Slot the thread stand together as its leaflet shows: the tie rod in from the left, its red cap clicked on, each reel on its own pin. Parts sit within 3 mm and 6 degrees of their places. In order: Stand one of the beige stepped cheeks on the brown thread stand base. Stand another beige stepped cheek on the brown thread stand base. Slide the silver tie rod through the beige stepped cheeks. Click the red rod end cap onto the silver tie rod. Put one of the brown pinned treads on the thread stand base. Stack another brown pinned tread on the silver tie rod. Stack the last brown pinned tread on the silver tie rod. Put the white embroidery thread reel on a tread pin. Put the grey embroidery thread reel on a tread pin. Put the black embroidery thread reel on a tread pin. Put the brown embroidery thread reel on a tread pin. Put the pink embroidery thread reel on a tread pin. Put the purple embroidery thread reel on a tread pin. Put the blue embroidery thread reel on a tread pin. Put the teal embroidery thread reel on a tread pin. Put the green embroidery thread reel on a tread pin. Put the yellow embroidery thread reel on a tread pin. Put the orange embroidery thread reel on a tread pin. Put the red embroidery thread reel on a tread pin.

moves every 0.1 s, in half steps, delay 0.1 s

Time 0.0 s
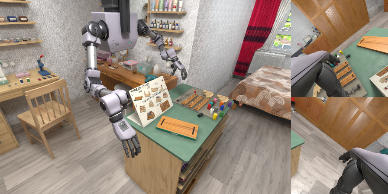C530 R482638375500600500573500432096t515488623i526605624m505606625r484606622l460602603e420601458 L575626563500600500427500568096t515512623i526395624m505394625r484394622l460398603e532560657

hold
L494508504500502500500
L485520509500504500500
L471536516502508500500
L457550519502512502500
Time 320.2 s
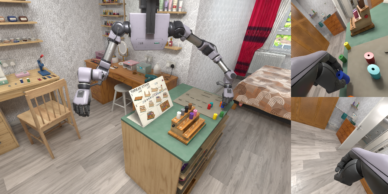C530 R420626420500600500498500400004t515537625i521556625m505555625r488557622l470557609e418604521 L676673530500600500522500597021t515470624i522434625m505434625r489460562l473463556e637566582

L498478500t500494499i500504499m500503499r500499497l500500498
Lt500495499m500502499l500499498
Lt500496499i500502499m500501499r500499499
Lt501497499r500499500l500499500
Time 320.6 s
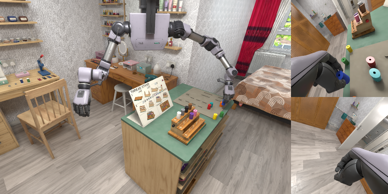C530 R420626420500600500498500400004t515537625i521556625m505555625r488557622l470557609e418604521 L676667530500600500522500597021t515471624i522435625m505434625r488459558l473462554e640558582

L496500498t501498500i500501500m500501500r500500502l500499501
L477504491502504502500t501496499i500503500l500500502
L457506481506506506500t501493498i500504499m500503499r500500501l500500501
L430510469509508509500t500494498m500502499r500499499l500500499
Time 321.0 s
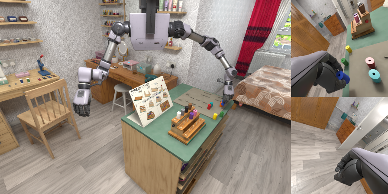C530 R420626420500600500498500400004t515537625i521556625m505555625r488557622l470557609e418605521 L673668529499600500524500597022t515471624i522434625m505434625r488459560l473461554e640558583

L411510464509510509500t500495499
L399506465509510511500t500494499m500503500
L398502467509510511500t501491498i500505499m500504499r500500499
L398496469509510509500r500500498l500499499
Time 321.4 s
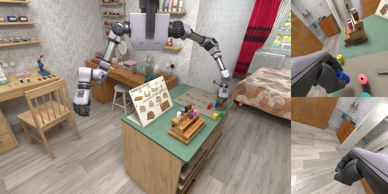C530 R420626420500600500498500400004t515537625i521556625m505555625r488557622l470557609e418605521 L655670522492599508530495595021t514471624i522435625m505434625r488458559l473461553e640559584

L394490471507508508500t501493498i500504499m500503499
L398484475505506508500t501495499i500503499m500502499
L398480477503506508500t501496500i500502500m500501500r500500501l500500501
L396474479502506506500i500503500r500500502l500501501
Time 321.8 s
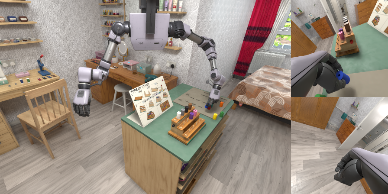C530 R420626420500600500498500400004t515537625i521556625m505555625r488557622l470557609e418605521 L632667516487598514537492593021t515471624i522435625m505435625r488458557l472460552e637562588

L399466481500506504500t501495499l500501502
L404460478500504504500t501496499i500503499r500501502
L404454476t501497499i500502499r500501502
L410448470498500502500t500498499r500501502l500500501
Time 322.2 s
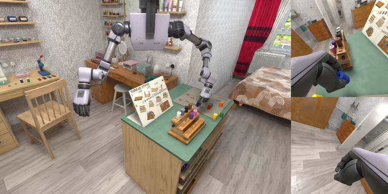C530 R420626420500600500498500400004t515537625i521556625m505555625r488557622l470557609e418605521 L610660512484598515541492591022t515471625i522434626m505434626r488458559l473461554e633566593

L417442463494500500500m500501500r500500502l500501502
L427436453494498498500i500501500r500500502
L436434446494496498500i500502500
L445434433492494499500t501495499m500501499
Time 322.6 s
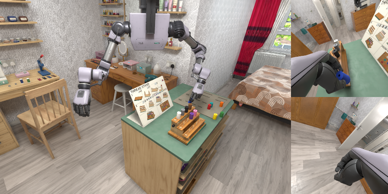C530 R420626420500600500498500400004t515537625i521556625m505555625r488557622l470557609e418605521 L592648504484598513540495591022t515472624i522434625m505434626r489459562l473462556e624578597

L459442425490492497500
L470458410490492495500t500496499r500500499
L481478401489492493500
L487500397491490491500
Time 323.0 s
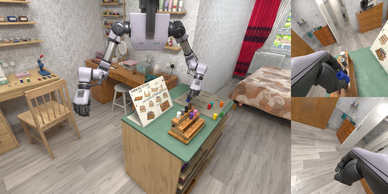C530 R420626420500600500498500400004t515537625i521556625m505555625r488557622l470557609e418605521 L583636488486599505535500594022t515471624i522434626m505434625r489459562l473462556e604600587

L490524402495488488500i500503499
L482546413497488486500m500502499l500499499
L477562427499490482500t501496499
L481562457501494486500t501494499i500503499m500503499r500500499
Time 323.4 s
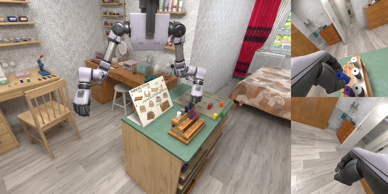C530 R420626420500600500498500400004t515537625i521556625m505555625r488557622l470557609e418605521 L580640466493600499527502596022t514471624i522435625m505434625r489459562l473462556e575615564

L491554481t501493498i500504499r500499498l500500498
L500532496500498496500t501492498r500499497
Ll500499498
Lm500503499r500500498l500499498
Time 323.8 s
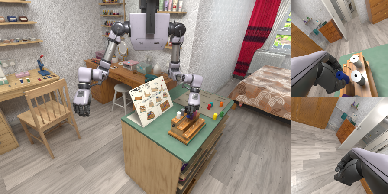C530 R420626420500600500498500400004t515537625i521556625m505555625r488557622l470557609e418605521 L577650460499600500524500597021t515471624i522435625m505434625r488458560l473461554e563616558

hold
hold
hold
L500510502
L498518502498500500500
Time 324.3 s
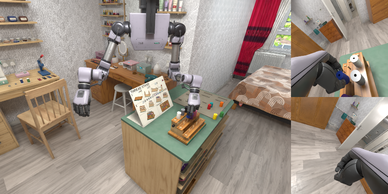C530 R420626420500600500498500400004t515537625i521556625m505555625r488557622l470557609e418605521 L577650460500600500524500597021t515471624i522435625m505434625r488458558l472460552e563616559

L498520502
L500518500
L500512500
Lt501494499r500499499
